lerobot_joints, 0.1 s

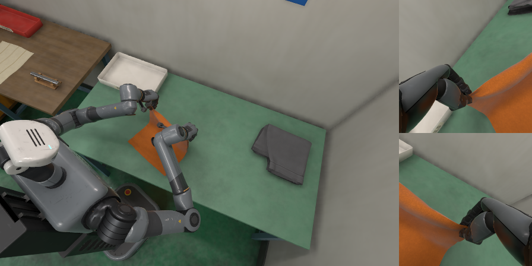R joints 31 38 -39 125 23 -97 59, 534 -105 168, -4 1 -100, 100 -2 -4, 1, tips 16 34 124, 24 51 125, 6 53 125, -13 47 121. L joints 24 33 -29 123 21 -97 46, 541 143 166, -5 0 -100, -100 1 5, 1, tips 17 -35 124, 24 -52 125, 6 -54 125, -13 -48 121. Torso joints 661. Base. Camera 178 -403 1162, 38 24 -90, 65 -75 8
{"right_j1.pos": 30.9, "right_j2.pos": 38.4, "right_j3.pos": -38.9, "right_j4.pos": 124.8, "right_j5.pos": 23.3, "right_j6.pos": -96.6, "right_j7.pos": 59.0, "right_grip.pos": 1, "right_thumb_x.pos": 15.8, "right_thumb_y.pos": 34.1, "right_thumb_z.pos": 123.7, "right_index_x.pos": 23.8, "right_index_y.pos": 50.8, "right_index_z.pos": 124.6, "right_middle_x.pos": 5.6, "right_middle_y.pos": 53.0, "right_middle_z.pos": 124.6, "right_ring_x.pos": -12.6, "right_ring_y.pos": 47.3, "right_ring_z.pos": 120.8, "left_j1.pos": 24.2, "left_j2.pos": 33.4, "left_j3.pos": -29.0, "left_j4.pos": 123.5, "left_j5.pos": 20.8, "left_j6.pos": -97.1, "left_j7.pos": 45.7, "left_grip.pos": 1, "left_thumb_x.pos": 16.9, "left_thumb_y.pos": -35.2, "left_thumb_z.pos": 123.8, "left_index_x.pos": 23.9, "left_index_y.pos": -51.6, "left_index_z.pos": 125.2, "left_middle_x.pos": 5.6, "left_middle_y.pos": -54.5, "left_middle_z.pos": 125.1, "left_ring_x.pos": -12.7, "left_ring_y.pos": -47.9, "left_ring_z.pos": 120.5, "t1.pos": 661.1, "forward.pos": 0.0, "left.pos": 0.0, "turn_left.pos": 0.0}

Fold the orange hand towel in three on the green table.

{"right_j1.pos": 31.9, "right_j2.pos": 37.5, "right_j3.pos": -39.2, "right_j4.pos": 120.6, "right_j5.pos": 24.1, "right_j6.pos": -94.5, "right_j7.pos": 58.0, "right_grip.pos": 0, "right_thumb_x.pos": 19.9, "right_thumb_y.pos": 64.7, "right_thumb_z.pos": 110.7, "right_index_x.pos": 22.9, "right_index_y.pos": 34.2, "right_index_z.pos": 116.8, "right_middle_x.pos": 5.6, "right_middle_y.pos": 43.7, "right_middle_z.pos": 120.3, "right_ring_x.pos": -12.8, "right_ring_y.pos": 47.2, "right_ring_z.pos": 120.8, "left_j1.pos": 25.5, "left_j2.pos": 32.7, "left_j3.pos": -29.3, "left_j4.pos": 119.2, "left_j5.pos": 21.6, "left_j6.pos": -95.2, "left_j7.pos": 44.8, "left_grip.pos": 0, "left_thumb_x.pos": 20.8, "left_thumb_y.pos": -65.6, "left_thumb_z.pos": 110.4, "left_index_x.pos": 21.9, "left_index_y.pos": -32.7, "left_index_z.pos": 116.3, "left_middle_x.pos": 5.6, "left_middle_y.pos": -45.1, "left_middle_z.pos": 120.1, "left_ring_x.pos": -12.2, "left_ring_y.pos": -47.9, "left_ring_z.pos": 120.5, "t1.pos": 661.1, "forward.pos": 0.2, "left.pos": 0.0, "turn_left.pos": 0.0}
